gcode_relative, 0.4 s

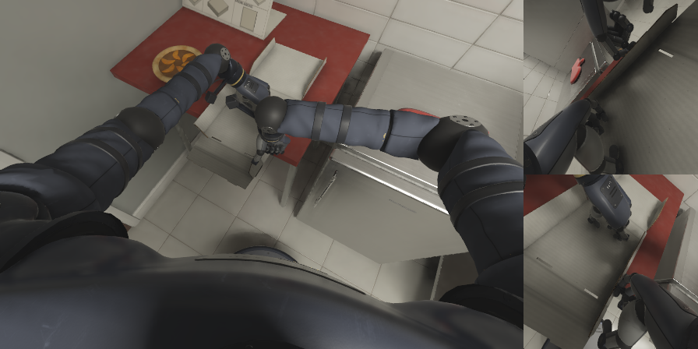R 423 74 899, -39 22 -89, 86 -27 -44, 28, tips 16 17 107, 16 75 106, 6 44 74, -10 40 66, -21 39 59. L 620 118 859, 21 -6 -97, 23 97 -1, 28, tips 16 -17 107, 16 -76 107, 6 -44 74, -10 -40 66, -22 -39 59. Base. Head 11 66. Camera 103 11 1499, 40 8 -91, 18 -98 0

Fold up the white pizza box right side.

T1 G91 G1 X-8.4 Y-24.7 Z-2.4 A-3.1 B0.8 C0.2 S27.0
T1 M100 (index) -0.1 1.2 0.5
T2 G91 G1 X0.0 Y0.0 Z0.0 A0.0 B0.0 C0.0 S33.2
T2 M100 (thumb) 1.1 0.5 0.0
